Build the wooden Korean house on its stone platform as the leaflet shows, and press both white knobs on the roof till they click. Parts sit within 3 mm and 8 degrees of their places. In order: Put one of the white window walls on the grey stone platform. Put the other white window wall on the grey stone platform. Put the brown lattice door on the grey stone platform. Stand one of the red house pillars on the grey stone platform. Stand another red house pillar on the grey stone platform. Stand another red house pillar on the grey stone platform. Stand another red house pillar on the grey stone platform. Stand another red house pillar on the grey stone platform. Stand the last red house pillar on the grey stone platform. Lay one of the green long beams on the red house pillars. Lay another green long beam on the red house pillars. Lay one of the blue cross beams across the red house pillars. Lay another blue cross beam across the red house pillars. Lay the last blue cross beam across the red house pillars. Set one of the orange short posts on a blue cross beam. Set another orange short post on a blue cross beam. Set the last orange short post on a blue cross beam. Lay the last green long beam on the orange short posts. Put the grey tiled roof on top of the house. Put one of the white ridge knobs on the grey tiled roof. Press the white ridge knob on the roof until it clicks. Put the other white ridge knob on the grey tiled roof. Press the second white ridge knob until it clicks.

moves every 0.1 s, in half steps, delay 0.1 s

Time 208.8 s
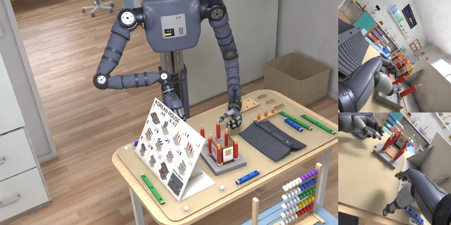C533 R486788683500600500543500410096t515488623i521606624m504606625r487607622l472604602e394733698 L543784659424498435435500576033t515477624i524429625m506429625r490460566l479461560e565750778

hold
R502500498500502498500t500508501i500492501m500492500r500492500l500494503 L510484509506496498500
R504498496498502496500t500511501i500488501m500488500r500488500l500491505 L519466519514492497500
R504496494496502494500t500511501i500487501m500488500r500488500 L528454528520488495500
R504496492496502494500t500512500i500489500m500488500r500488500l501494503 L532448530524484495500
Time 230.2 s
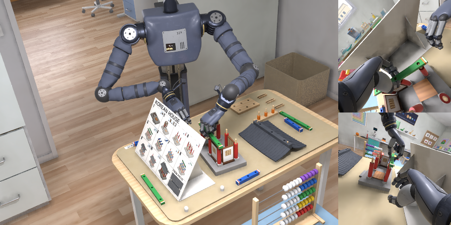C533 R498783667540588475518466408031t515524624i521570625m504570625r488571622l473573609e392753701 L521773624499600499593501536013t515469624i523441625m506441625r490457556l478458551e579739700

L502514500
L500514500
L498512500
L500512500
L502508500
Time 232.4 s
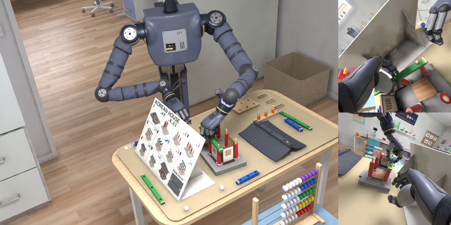C533 R498783667540588475518466408031t515524624i521570625m504570625r488571622l473573609e392753701 L522777624499600499593501536023t515474624i523436625m506436625r490457556l478458551e578741701

Lr500501506l500501503
Li500499500r500501504l501502505
Lr500500504l500501504
Ll501501504
Lr500500502
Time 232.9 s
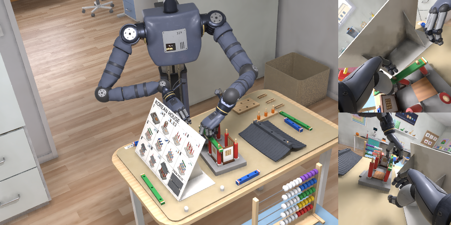C533 R498783667540588475518466408031t515524624i521570625m504570625r488571622l473573609e392753701 L522777624499600499593501536031t515477624i523431625m506430625r490460564l478461558e578741701

hold
Lr500500501
R500498500 L500498500
R500490500e498490500 L500490500e502490500
R500480500e498478500 L500480500e502478500
R500470500e500468500 L500468502e502468500
R500460502e500462500 L500460502e502462500
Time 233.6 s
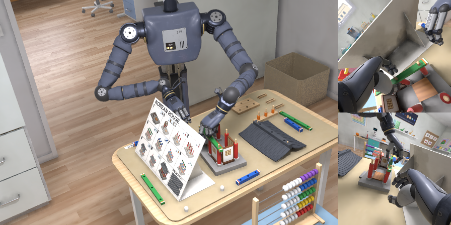C533 R498781667540588475518466408031t515524624i521570625m504570625r488571622l473573609e392751700 L522775624499600499593501536031t515477624i523431625m506430625r490460566l479461559e578738701

R500450500e500458498 L500450500e502456500
R500448500e500456498 L500448500e500456498
R500454500e500458500 L500454500e500458500
R500460500e500458500 L500460500e500460500
R500462500e500458500 L500460500e500460500
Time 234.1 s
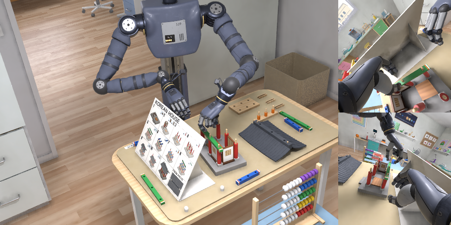C533 R498768667540588475518466408031t515524624i521570625m504570625r488571622l473573609e392740700 L522763624499600499593501536031t515477624i523431625m506430625r490460566l479461559e579727700

R500458500e500458500 L500458500e500458500
R500456500e500458500 L500458502e500458500
R500456502e500458500 L500456502e500458500
R500460502e500458502 L500460500e500458500
R500460500e500458502 L500460500e500458500
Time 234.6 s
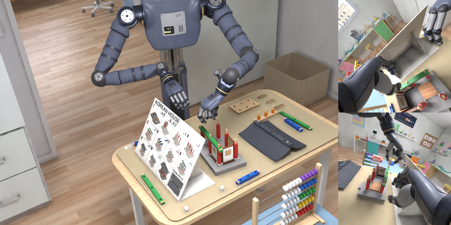C533 R497757667540588475518466408031t515524624i521570625m504570625r488571622l473573609e392729700 L522751624499600499593501536031t515477624i523431625m506430625r490460566l479461559e579716700

R500460500e500458500 L498458500e500458500
R500460500e500458500 L500458500e500458500
R500458500e500458500 L500458500e500458500
R500456500e500458500 L500458500e500458500
R500456500e500458500 L500456500e500458500
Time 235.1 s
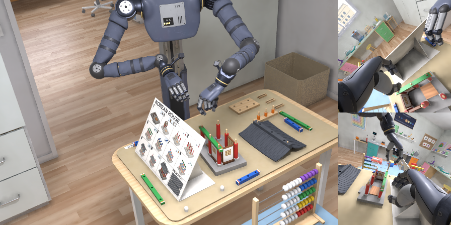C533 R497745667540588475518466408031t515524624i521570625m504570625r488571622l473573609e392715700 L522739624499600499593501536031t515477624i523431625m506430625r490460566l479461559e579702700

R500458500e500458500 L500458500e500458500
R500460500e500458500 L500460500e500460500
R500466500e500460502 L500466500e500462502
R500474500e498464504 L500474500e498466504
R500486502e498478502 L500486502e500480502
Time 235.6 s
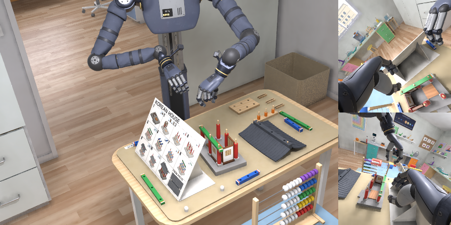C533 R497735667540588475518466408031t515524624i521570625m504570625r488571622l473573609e392706700 L522729624499600499593501536031t515477624i523431625m506430625r490460566l479461559e579693700

Re500492500
hold
R500498498
hold
hold
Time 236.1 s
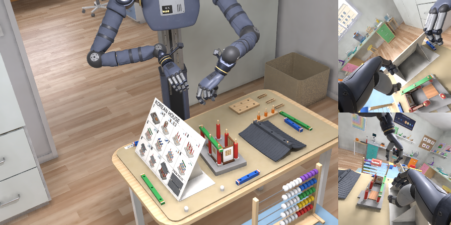C533 R497733667540588475518466408031t515524624i521570625m504570625r488571622l473573609e392703701 L522728624499600499593501536031t515477624i523431625m506430625r490460566l479461559e579691701

L500498500 B500500499
B500500493
B500500485
B500500475
L496498500 B500500467
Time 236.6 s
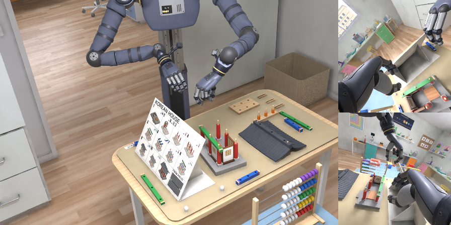C533 R494733666539588474514466407031t515524624i521570625m504570625r488571622l473573609e390703704 L516727623499600499595501532031t515477624i523431625m506430625r490460566l479461559e576691697

B500500459
R496498500 L496500500 B500500451
B500500444
B500500438
L498498500 B500500433
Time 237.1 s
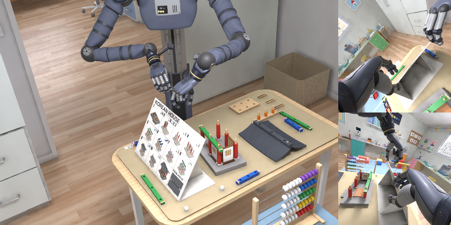C533 R476733666534588468499466406031t515524624i521570625m504570625r488571622l473573609e381703719 L491728619499600499599501516031t515477624i523431625m506430625r490460566l479461559e565691685

B500500428
R498500502 B501500425
B501500421
B500500419
B500500417
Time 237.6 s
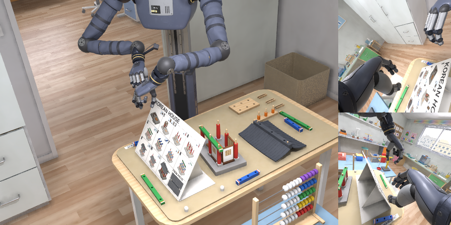C533 R449733673524588459473466410031t515524624i521570625m504570625r488571622l473573609e372703748 L450727623499600500599501488031t515477624i523431625m506430625r490460566l479461559e539690666

B500500417
B501500417
B501500419
L500500500 B500500422
B500500425
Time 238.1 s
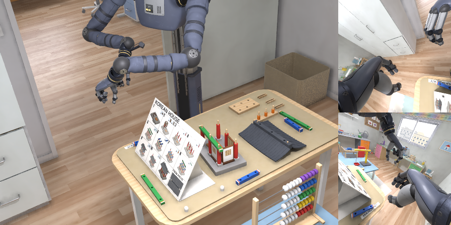C533 R422733688511588454447466423031t515524624i521570625m504570625r488571622l473573609e372703784 L408727641499600500591501459031t515477624i523431625m506430625r490460566l479461559e506690654

B500500430
B501501434
B501501440
L501500498 B500501446
B500501454
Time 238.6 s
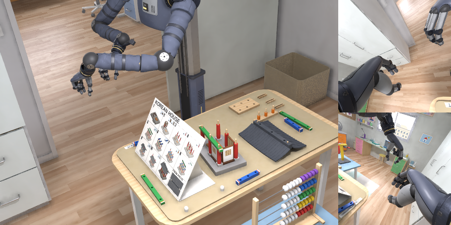C533 R404733706499588453429466438031t515524624i521570625m504570625r488571622l473573609e380703812 L379727664499600500578501437031t515477624i523431625m506430625r490460566l479461559e476690653

B500501462
L504500498 B500501470
R502500496 L504500497 B500501478
B501501487
L502500496 B502501495
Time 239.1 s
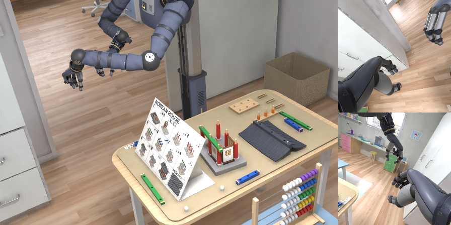C533 R398733716493588453422466447031t515524624i521570625m504570625r488571622l473573609e387703826 L368727677499600500570501428031t515477624i523431625m506430625r490460566l479461559e461690655

B510501499
B524501500
B539500496
B549500491
B554500493
